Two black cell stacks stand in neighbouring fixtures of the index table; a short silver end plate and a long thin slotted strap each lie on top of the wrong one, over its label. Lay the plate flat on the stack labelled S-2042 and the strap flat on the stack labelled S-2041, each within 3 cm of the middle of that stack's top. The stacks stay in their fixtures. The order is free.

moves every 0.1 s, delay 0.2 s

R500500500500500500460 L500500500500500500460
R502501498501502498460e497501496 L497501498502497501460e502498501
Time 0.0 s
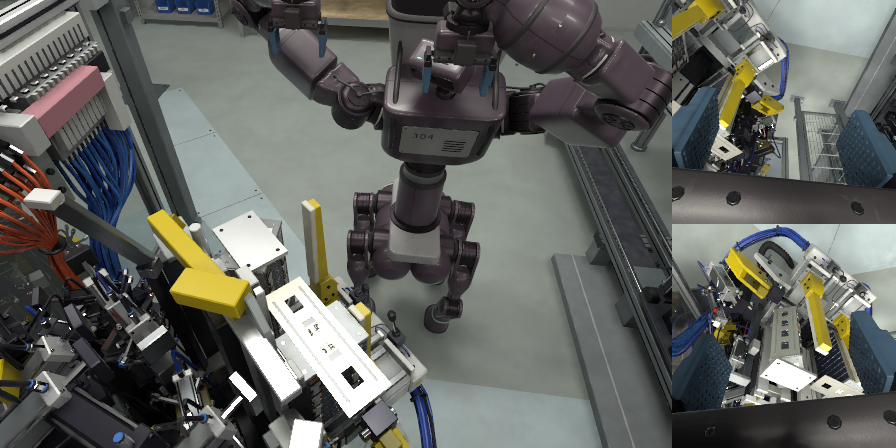C546 R482606483500600501599500486094e447602550 L558601431500600500599500487094e633595416

R504503496503506495460e493502490 L493503495505493503460e506496503
R508505491506511490500e487504482 L487506490509487506460e510493505
R512507487509516484500e489502482 L480509485514480510463e510498502
R515509483512520480466e490502482 L476511480518475512500e507509494
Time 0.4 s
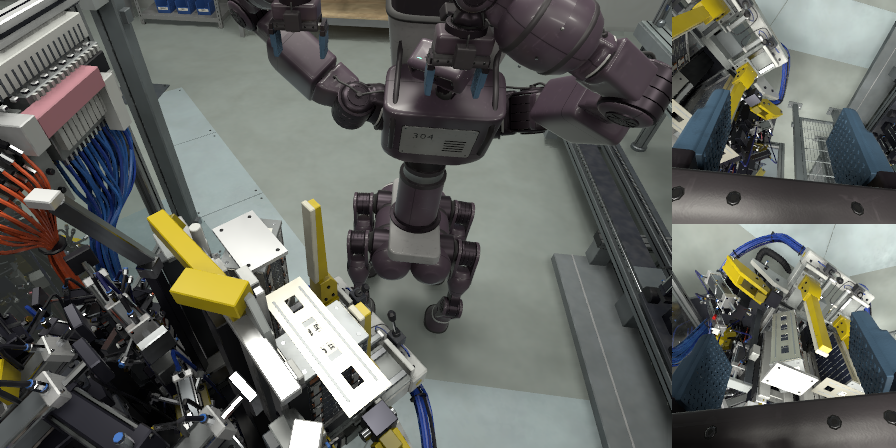C546 R483607482505600503598496480087e446603548 L556602430496600505600504495069e633594417

R516509481514523479500e493501485 L474512477520472513500e504518488
R515508479516524479500e491504485 L473512474522471512500
R514505479517525479500e493504487 L474510472523471511500e501526484
R512504479518525480500 L475509471524471510500
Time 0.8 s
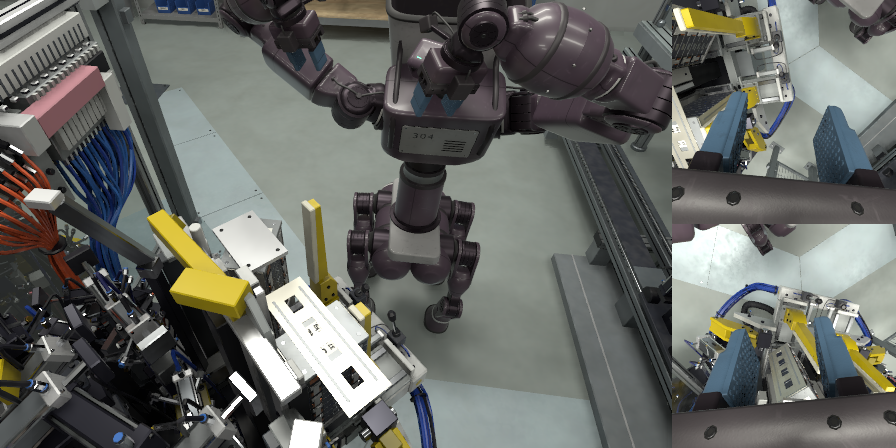C546 R490610474536592515582476449045e441603540 L545606421474593525592517534054e636597415

R511503478519525481500 L477510470525471509500
R509502477520525482500e496502493 L480510468526472508500
R506501476521525483500e494503492 L481510466527473507500
R502502475522524483500e499498495 L482512462528473506500
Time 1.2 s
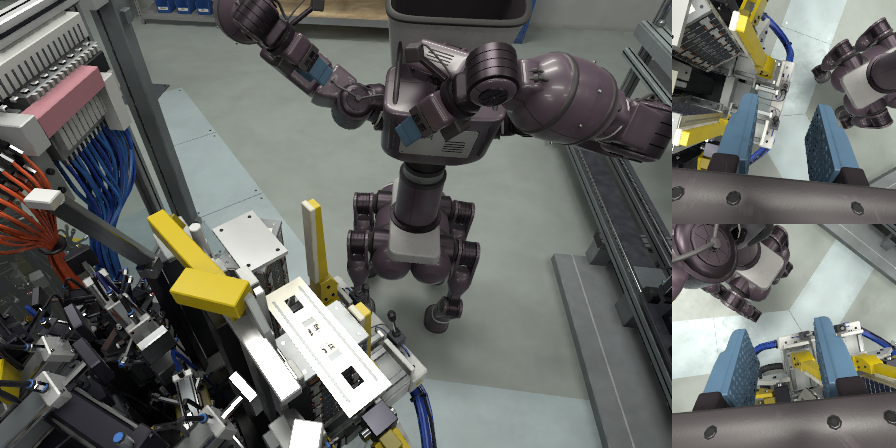C546 R495612465567572519549476416045e440603536 L535611408448576539567508574040e637608409

R500502474523523484500e504494497 L485513461528474506500
R499501474523523484500e504494497 L489514459528475506500
R496502472523523484500e504494497 L491515457529476505500
R492504473524522484500 L493517457530476505500
